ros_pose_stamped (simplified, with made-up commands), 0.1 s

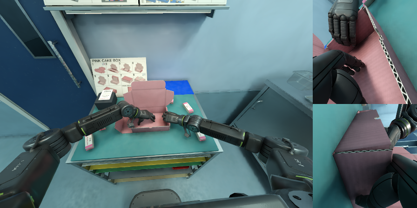R 530 -109 895, 71 16 -69, 6 96 29, 10, tips 9 25 105, 17 47 104, 3 48 105, -11 49 102, -24 53 93. L 515 22 884, 10 -1 -100, -22 97 -3, 81, tips 12 11 102, 18 -89 104, 3 -90 105, -11 -90 102, -23 -87 86. Base. Head -5 46. Camera 127 -7 1452, 69 -6 -72, -9 -100 0
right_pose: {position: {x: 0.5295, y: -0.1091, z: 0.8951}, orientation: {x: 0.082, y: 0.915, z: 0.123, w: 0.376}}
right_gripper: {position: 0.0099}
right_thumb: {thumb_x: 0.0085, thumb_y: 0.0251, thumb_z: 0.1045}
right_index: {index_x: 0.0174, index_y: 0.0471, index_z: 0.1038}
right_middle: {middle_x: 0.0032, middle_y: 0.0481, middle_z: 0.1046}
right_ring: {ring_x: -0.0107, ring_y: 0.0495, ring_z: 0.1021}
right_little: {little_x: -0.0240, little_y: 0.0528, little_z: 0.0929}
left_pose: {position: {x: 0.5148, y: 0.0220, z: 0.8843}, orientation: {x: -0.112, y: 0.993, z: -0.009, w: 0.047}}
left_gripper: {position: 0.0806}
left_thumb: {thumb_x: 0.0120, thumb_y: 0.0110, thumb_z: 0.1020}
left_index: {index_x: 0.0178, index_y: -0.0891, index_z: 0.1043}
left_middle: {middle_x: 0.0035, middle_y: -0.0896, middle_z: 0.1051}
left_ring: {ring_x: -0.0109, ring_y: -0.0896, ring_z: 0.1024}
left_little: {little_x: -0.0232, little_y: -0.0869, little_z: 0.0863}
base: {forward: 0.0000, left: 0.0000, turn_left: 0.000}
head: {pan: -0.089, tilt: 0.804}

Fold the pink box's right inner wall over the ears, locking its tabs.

right_pose: {position: {x: 0.5328, y: -0.1105, z: 0.8996}, orientation: {x: 0.080, y: 0.909, z: 0.124, w: 0.390}}
right_gripper: {position: 0.0251}
right_thumb: {thumb_x: 0.0126, thumb_y: 0.0176, thumb_z: 0.1046}
right_index: {index_x: 0.0174, index_y: 0.0607, index_z: 0.1054}
right_middle: {middle_x: 0.0032, middle_y: 0.0602, middle_z: 0.1056}
right_ring: {ring_x: -0.0112, ring_y: 0.0590, ring_z: 0.1017}
right_little: {little_x: -0.0240, little_y: 0.0604, little_z: 0.0918}
left_pose: {position: {x: 0.5154, y: 0.0229, z: 0.8717}, orientation: {x: -0.113, y: 0.993, z: -0.006, w: 0.042}}
left_gripper: {position: 0.0732}
left_thumb: {thumb_x: 0.0167, thumb_y: 0.0069, thumb_z: 0.1031}
left_index: {index_x: 0.0177, index_y: -0.0886, index_z: 0.1043}
left_middle: {middle_x: 0.0043, middle_y: -0.0816, middle_z: 0.1068}
left_ring: {ring_x: -0.0108, ring_y: -0.0891, ring_z: 0.1025}
left_little: {little_x: -0.0234, little_y: -0.0879, little_z: 0.0862}
base: {forward: 0.0000, left: -0.0001, turn_left: 0.000}
head: {pan: -0.092, tilt: 0.803}
